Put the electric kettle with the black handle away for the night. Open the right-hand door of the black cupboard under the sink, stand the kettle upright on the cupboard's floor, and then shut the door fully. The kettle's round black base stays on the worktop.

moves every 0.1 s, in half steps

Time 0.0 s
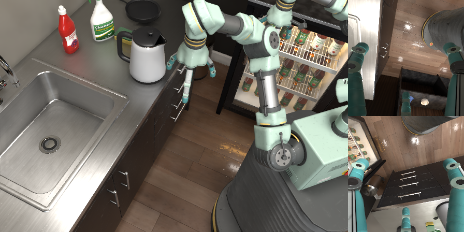C555 R606698484500600500406500466142t500418647i571541647m429541647e672662470 L524683414500600500594500534142t500582647i571459647m429459647e579661435

R502498498 L502498498t500499500i499501500m501501500
L502504492494502499500t500491500i492505500m508505500
L498516483485508495500t500488500i490506500m510506500
L491534469470514489500t500489500i490505500m510505500
L485552456456520484500t500492500i490505500m509505500e462560541
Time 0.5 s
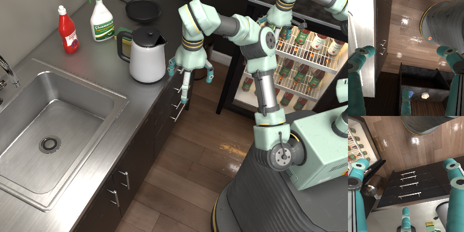C555 R607698484500600500406500466142t500418647i571541647m429541647e671662470 L523687411503599490595500530122t500569647i560465647m440465647e577663437

L479566446445524480500t500494500i490505500m510505500
L479574440439528478500t500495500i490506500m510506500
L478578436436530475500t500495500i491506500m509506500
L476578433434530475500t500493500i490506500m510506500
L476576431432530473500t500492500i490506500m510506500
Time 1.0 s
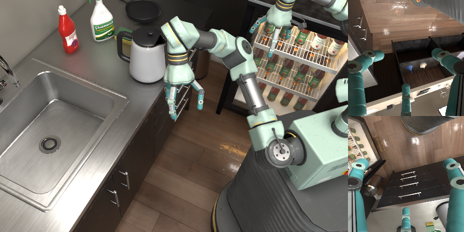C555 R606698484500600500406500466142t500418647i571541647m429541647e671662470 L518702397513584448599492512094t500560647i545474647m454474647e567686449

R505498497 L476574431432528473500t500492500i490506500m510506500e458670542
L476572431433528471500t500492500i490506500m510506500
L475570431433528471500t500491500i490506500m511506500
L475566431433528469500t500491500i495503500m506503500
L474564433435528469500t500489500i495503500m505503500
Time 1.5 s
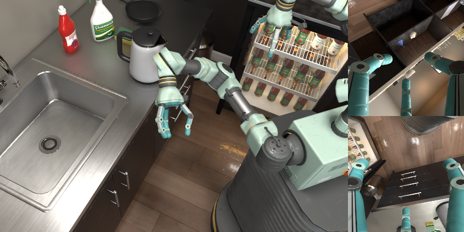C555 R606698484500600500406500466142t500418647i571541647m429541647e672662470 L512717382513547413596474500065t500546647i533481647m468481647e560722455

L474558433435526469500t500488500i496502500m503502500e504684480
L474554433435526469500t500499499i498501499m502501499
L474550435435526469500t500493498i488507497m512506497
L474550435436526467500t500495500i499500500m501500500
L471548438436526465500t500492499i493504498m507504498
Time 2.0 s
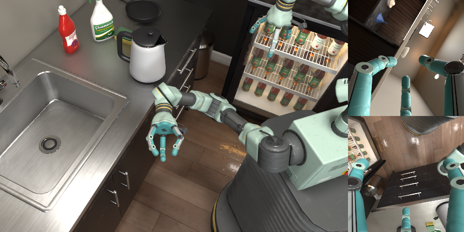C555 R607698484500600500406500466142t500418647i571541647m429541647e672662470 L506727369501501400588452500047t500535646i526485646m474485646e561760447

L470546440436526465500t500485496i486508494m514508494
L467542445436526465500t500500501i504498501m496498501e541652400
L465540447434524465500e543640391
L464540451436524465500e545628381
L461540454436524463500t500503500e546618369
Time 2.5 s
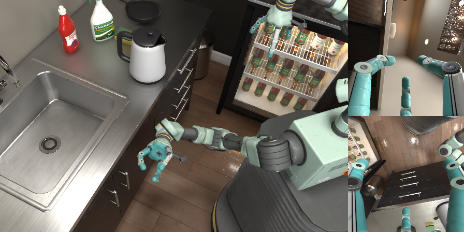C555 R607698484500600500406500466142t500418647i571541647m429541647e672662470 L497735358479459411574434513050t500533647i528484647m472483647e568791427

L462540459436524463500e549606361
L463540465437524461500
L463544471437522461500
L462544477437522461500
L463546482437522461500
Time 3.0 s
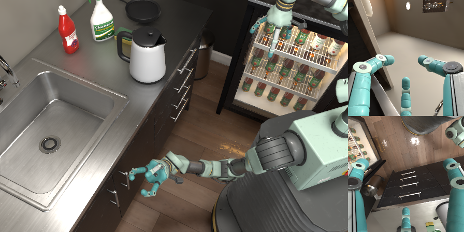C555 R607698484500600500406500466142t500418647i571541647m429541647e672662470 L488743353451435442558426535052t500534646i529483647m471483647e579810397

L465548484437522459500
L467552493440522458500
L469558501440522458500
L473562510440522458500
L474566515440522458500
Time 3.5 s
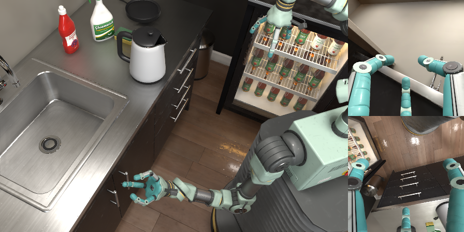C555 R607698484500600500406500466142t500418647i571541647m429541647e672663470 L480755354426436481544432559052t500534646i529483647m471483647e590815365

L477570519440522456500
L480576524440522456500
L485584529440522456500
L490592535440522456500
L495598540440522456500
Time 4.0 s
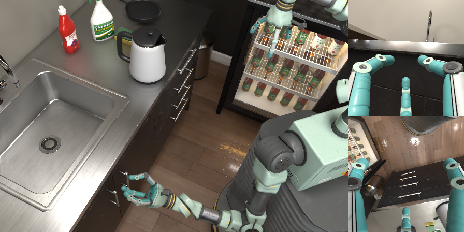C555 R607698484500600500406500466142t500418647i571541647m429541647e671663470 L476773361409462516535449579052t500534646i529483647m471483647e597811341

L499602543438522455500
L504608544438522455500
L513614544440522458500
L521618544440522458500e498476452
L527620545442522458500e492480461
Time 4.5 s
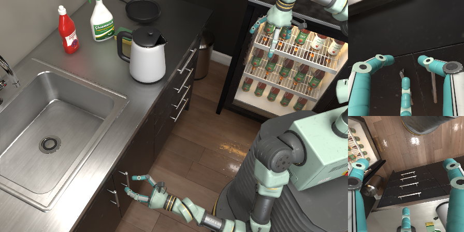C555 R606698484500600500406500466142t500418647i571541647m429541647e671663470 L477798371408502538537476590052t500534646i529483647m471483647e598805328

L528616541445520461500e488484473
L528608539448518466500e483490484
L524592532456516470500
L521576527464514476500
L515552518475510482500
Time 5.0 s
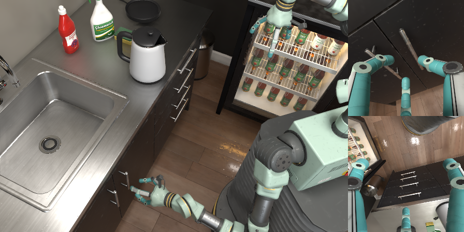C555 R606698484500600500406500466142t500418647i571541647m429541647e671663470 L482820378417536542544496590052t500534646i529483647m471483647e595803324

L510528510
hold
hold
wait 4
L502494498
hold
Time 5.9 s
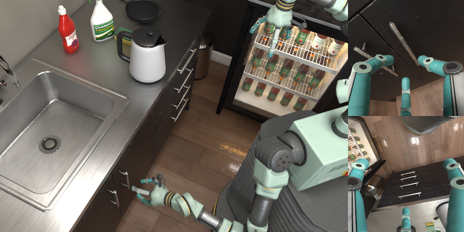C555 R607698484500600500406500466142t500418647i571541647m429541647e671663470 L483823379419540542546498589052t500534646i529483647m471483647e594803324

L502494498
hold
hold
L488502508497498495500t500496500i495503500m505503500
L474510517494496490500
L457518527492494488500t500496500
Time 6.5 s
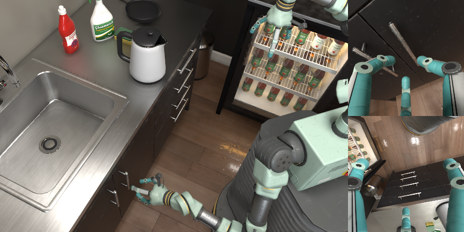C555 R607698484500600500406500466142t500418647i571541647m429541647e671663470 L481823380419542541545499589045t500531646i526485647m474485647e592803326

L450522532491492486500t500496500i495503500m505503500
L447524533489492483500t500496500i495503500m505503500
L449522534489492483500t500496500i495503500
L457518529491494486500t500496501i495503500m505503500
L466514523492494488500t500496501i495503500m505503500
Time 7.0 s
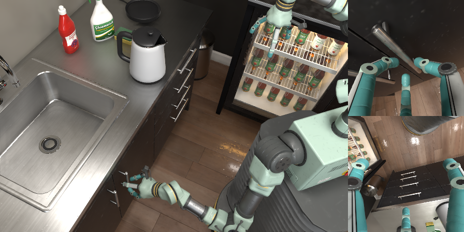C555 R606698484500600500406500466142t500418647i571541647m429541647e672663470 L471829387422553534540500592032t500526646i520489647m480488647e580807337

Lt500495500i495503500m505503500
Lt500494500i495503500m505503500
Lt500494500i495503500m505503500
Lt500494500i495503500m505503500
Lt500499500i495503500m505503500
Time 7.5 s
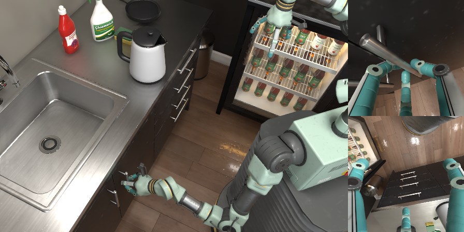C555 R607698484500600500406500466142t500418647i571541647m429541647e672663470 L468830388424556531539501592016t500518647i513493647m487492647e577808341

Lt500500499i495503499m505503499
Li495503499m505503499
Li495503499m501501499
Li496502500
Lt500495498i496502497m505503497
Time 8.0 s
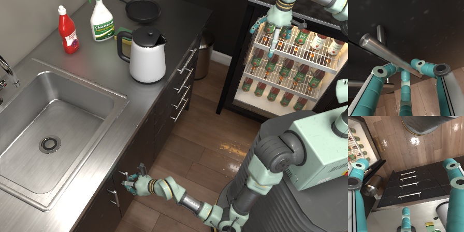C555 R606698484500600500406500466142t500418647i571541647m429541647e672663470 L468830388424556531538501592008t500519647i506497647m491494646e577808341

Lt500488494i488507491m515509491
L511498498498504498500t500488494i488507491
L528498496495508493500t500487494i486508490m516510489
L555498492495514487500t500485493i483509488m518511487
L581500487492518482500t500483492i481510486m520513485
L604500484492524480500t500482491i478512483m523514482
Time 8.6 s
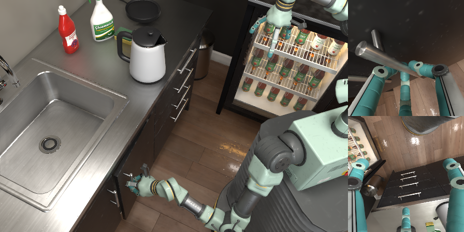C555 R606698484500600500406500466142t500418647i571541647m429541647e672663470 L475830387429561534544501590000t500512644i504501644m495495645e578806335

L617500483492530482500t500483490i476510481m523516480
L620498486495534487500t500486491i478507483m521514482
L621498492496534489500t500488493i481505487m518513486
L619498498500534492500t500504502i501494502m497501501
L616498503499534494500t500495498i490500496m508507495
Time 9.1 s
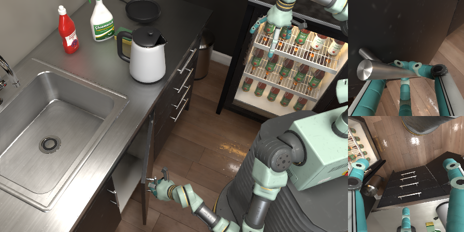C555 R607698484500600500406500466142t500418647i571541647m429541647e672663470 L499831386444569545562499578000t500513645i505503644m497496645e589799319

L607496508499532494500t500485492i479506486m518513485
L594496511499530494500t500479487i473510478m525517477
L574496508499524494500i474509479
L556498504499520496500t500479487
L539498500m523514479
